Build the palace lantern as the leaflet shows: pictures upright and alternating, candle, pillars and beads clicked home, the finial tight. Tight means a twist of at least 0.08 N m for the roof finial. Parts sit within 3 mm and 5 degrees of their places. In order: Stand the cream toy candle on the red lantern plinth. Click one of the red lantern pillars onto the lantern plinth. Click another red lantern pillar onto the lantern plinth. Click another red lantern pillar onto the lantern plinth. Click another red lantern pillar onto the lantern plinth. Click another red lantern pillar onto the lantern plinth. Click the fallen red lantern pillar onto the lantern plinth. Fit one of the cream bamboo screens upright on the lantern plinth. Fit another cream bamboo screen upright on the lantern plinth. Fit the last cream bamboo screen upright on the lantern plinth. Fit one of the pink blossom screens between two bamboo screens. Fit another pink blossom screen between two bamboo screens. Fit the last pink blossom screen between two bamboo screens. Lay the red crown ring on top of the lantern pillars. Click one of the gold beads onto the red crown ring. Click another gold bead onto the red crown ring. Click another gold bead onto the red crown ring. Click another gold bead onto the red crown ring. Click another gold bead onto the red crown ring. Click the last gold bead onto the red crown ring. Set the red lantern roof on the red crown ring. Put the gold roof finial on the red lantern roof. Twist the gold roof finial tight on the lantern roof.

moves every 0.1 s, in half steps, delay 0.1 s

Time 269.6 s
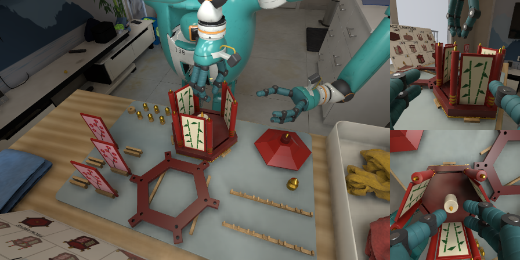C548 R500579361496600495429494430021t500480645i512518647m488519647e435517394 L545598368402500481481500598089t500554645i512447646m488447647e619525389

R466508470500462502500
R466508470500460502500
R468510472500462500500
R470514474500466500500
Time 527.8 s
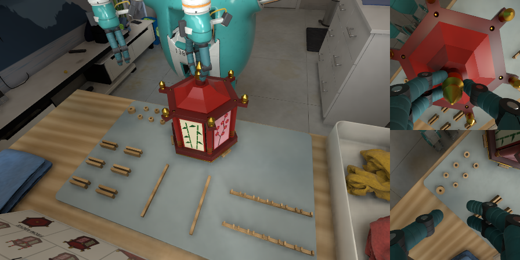C548 R434569400501600497550497414030t500476645i512523646m488523647e370512442 L495569370500600500531500405018t500517646i512483646m488482647e569505360

L500502500500526500500
L500502500500526500500
L500502500500526500500
L500502500500526498500
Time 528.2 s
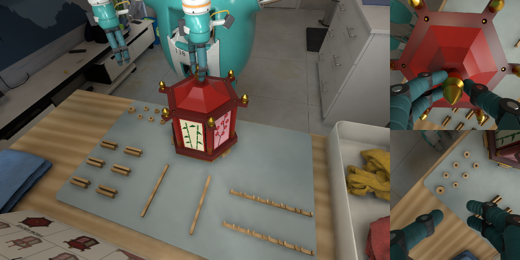C548 R434569400501600497550497414030t500476645i512523646m488523647e370512442 L495569370500600500515500401018t500517646i512483646m488482647e569506360

L500502500500526498500
L500502500500524500500
L500502500500524500500
L500502500500526500500
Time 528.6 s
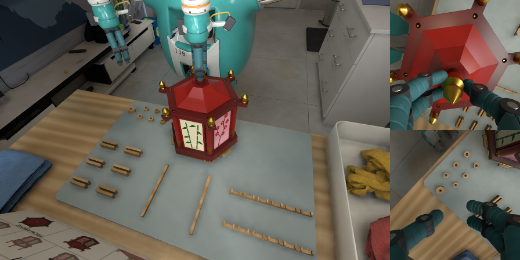C548 R434569400501600497550497414030t500476645i512523646m488523647e370512442 L495569370500600500496500400018t500517646i512483646m488482647e569507360

L500502500500526500500
L500502500500526500500
L500502500500526500500
L500502500500526500500
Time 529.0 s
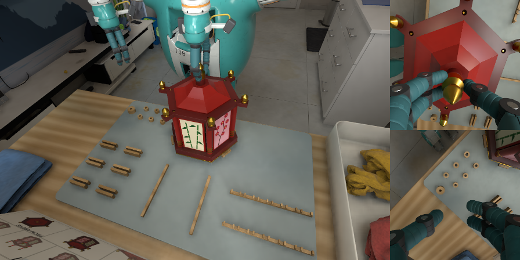C548 R434569400501600497550497414030t500476645i512523646m488523647e370512442 L495569370500600500475500403018t500517646i512483646m488482647e569509359

L500502502500526500500
L500502502500526500500
L500502500500526500500
L500502500500526500500
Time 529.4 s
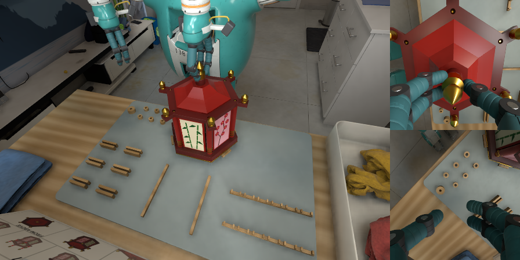C548 R434569400501600497550497414030t500476645i512523646m488523647e370512442 L495569370500600500459500409018t500517646i512483646m488482647e569510359

L500502500500524500500
L500502500500526500500
L500502500500526498500
L500502500500526498500
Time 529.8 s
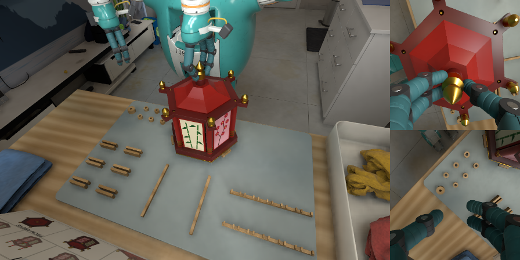C548 R434569400501600497550497414030t500476645i512523646m488523647e370512442 L495569370500600500442500419018t500517646i512483646m488482647e569511358

L500502500500524500500
L500500500500526500500
L500502500500526500500
L500502500500526500500
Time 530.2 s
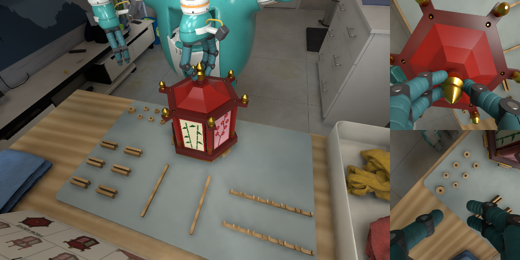C548 R434569400501600497550497414030t500476645i512523646m488523647e370512442 L495569370500600500427500431018t500517646i512483646m488482647e568512358

L500502500500526500500
L500502500500526500500
L500500500500524500500
L500502500500524500500
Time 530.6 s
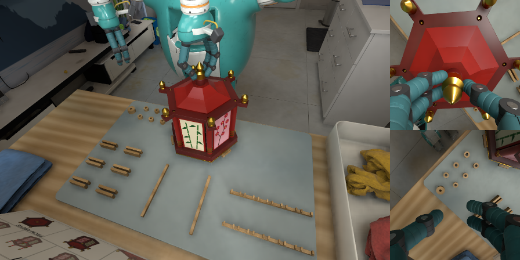C548 R434569400501600497550497414030t500476645i512523646m488523647e370512442 L495569370500600500415500448018t500517646i512483646m488482647e568513357

L500502500500526500500
L500502500500526500500
L500502500500526500500
L500502500500526500500
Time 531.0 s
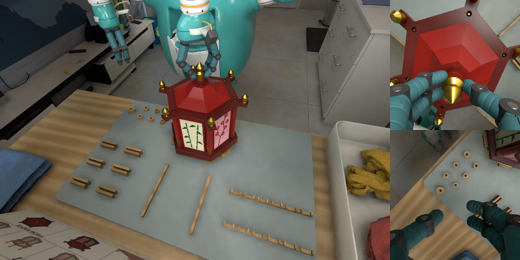C548 R434569400501600497550497414030t500476645i512523646m488523647e370512442 L495569370500600500407500463018t500517646i512483646m488482647e568514357

L500502500500526500500
L500502500500524500500
L500502500500526500500
L500500500500526500500
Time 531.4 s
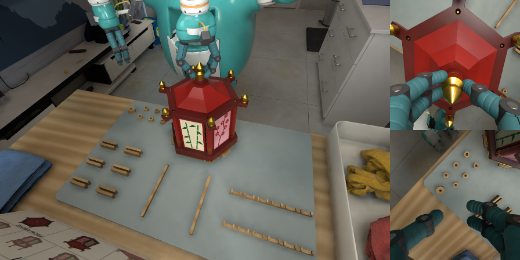C548 R434569400501600497550497414030t500476645i512523646m488523647e370512442 L494569370500600500402500481018t500517646i512483646m488482647e568515357

L500502500500526500500
L500502500500526500500
L500502500500526500500
L500502500500526500500
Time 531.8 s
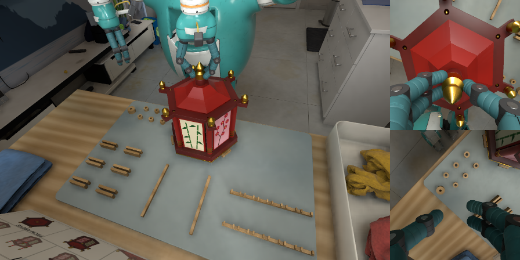C548 R434569400501600497550497414030t500476645i512523646m488523647e370512442 L495569371500600500400500501018t500517646i512482646m488482647e567516356

L500500500500522500500
L500502500500514500500
L500502500500510500500
L500500500500500500500
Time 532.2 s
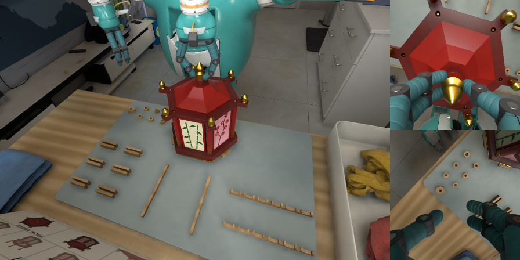C548 R434569400501600497550497414030t500476645i512523646m488523647e370512442 L495569371500600500401500515018t500517646i512482646m488482647e567517356

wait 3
L500500500500500500500
hold
L500500500500502500500
L500500500500504500500
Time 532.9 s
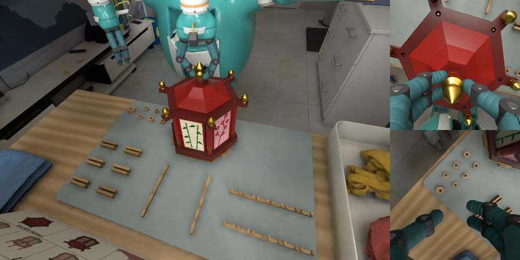C548 R434569400501600497550497414030t500476645i512523646m488523647e370512442 L495569371500600500401500513018t500517646i512482646m488482647e567517356

L500500500500504500500
L500500500500506500500
L500500500500506500500
L500500500500506500500
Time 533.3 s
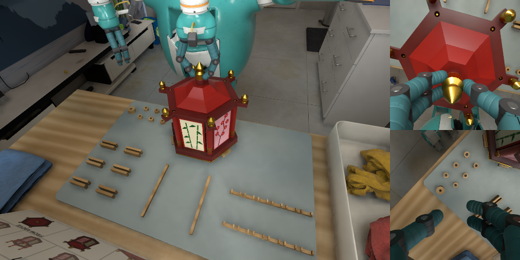C548 R434569400501600497550497414030t500476645i512523646m488523647e370512442 L495569371500600500401500516018t500517646i512482646m488482647e567517356

hold
L500500500500504500500
L500500500500504500500
hold
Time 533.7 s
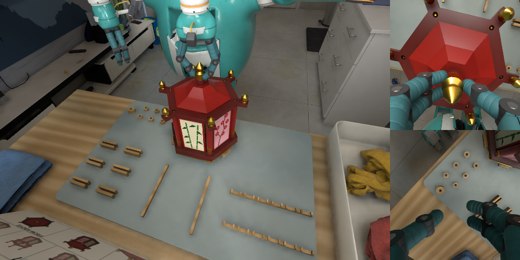C548 R434569400501600497550497414030t500476645i512523646m488523647e370512442 L495569371500600500402500519018t500517646i512482646m488482647e567518356

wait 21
Lt500490496i500508497m500509497
Lt500496499i500503499m500503499
Lt500501500i500499500m500499500
Lt500502500i500498500m500498500
Lt500503500i500497500m500497500
Lt500504500i500496500m500496500
Lt500512499i500489500m500489499
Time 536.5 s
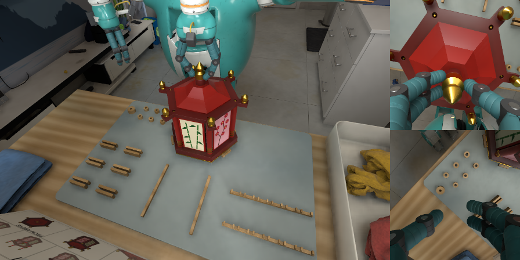C548 R434569400501600497550497414030t500476645i512523646m488523647e370512442 L495569371500600500402500519023t500520646i512480647m488479647e567518356

Lt500519499i500481500m500482499
Li500485500m500485500
Lm500491500
hold
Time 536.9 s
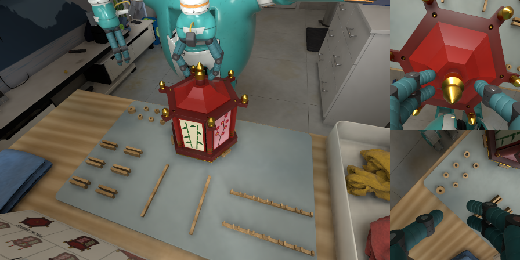C548 R434569400501600497550497414030t500476645i512523646m488523647e370512442 L495569371500600500402500520055t500536646i512464647m488464647e567518356

hold
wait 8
L500494500
L500484500
L500476500
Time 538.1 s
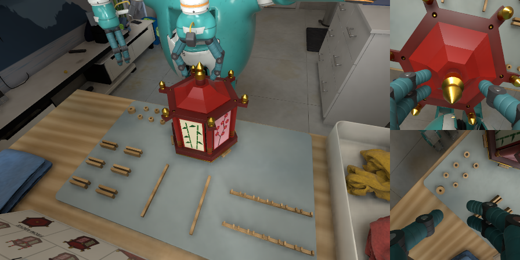C548 R434569400501600497550497414030t500476645i512523646m488523647e370512442 L495568371500600500402500520061t500540645i512462647m488461647e567517356

L500470500
L500468500
L500464500
L500458500
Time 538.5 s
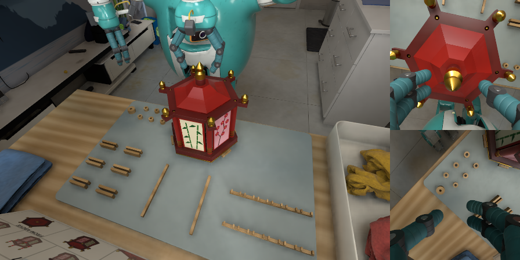C548 R434569400501600497550497414030t500476645i512523646m488523647e370512442 L494561371500600500402500520061t500540645i512462647m488461647e567514357

L502452500
L502448498
L506450496500498500500
L520462486500488500500
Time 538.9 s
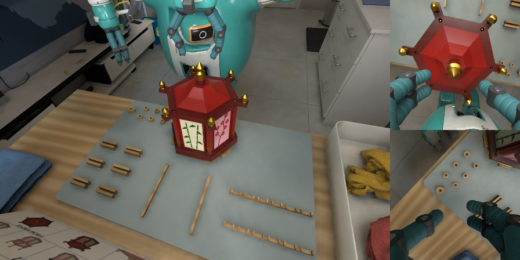C548 R434569400501600497550497414030t500476645i512523646m488523647e370512442 L495552371500600500402500520061t500540645i512462647m488461647e566510358

L538476478500476500500
L550490467500468500500
L558498463500464500500e558498519
L560500459500462500500
